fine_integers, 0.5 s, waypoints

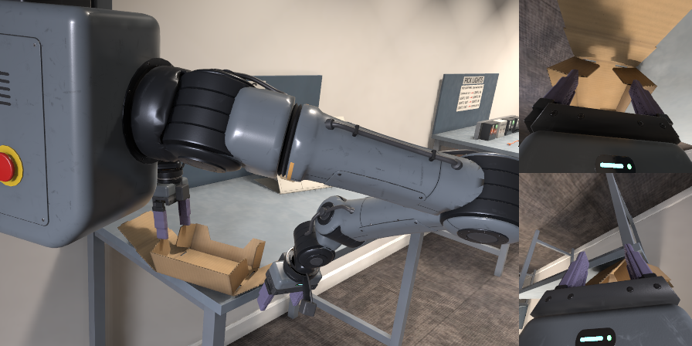R 392 -244 906, 35 37 -86, -71 70 1, 66. L 518 96 944, 0 -14 -99, 100 -2 0, 93. Base. Camera -463 -503 1449, 89 34 -29, 38 -92 9
39167,-24363,90571,-10162,24367,2915,6568,51781,9630,94410,21684,21251,-1540,9297,0,0,0

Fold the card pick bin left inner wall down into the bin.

42079,-28717,92099,-5573,26265,7678,6568,51677,8922,93086,21703,21290,-1528,5297,-1,-6,0
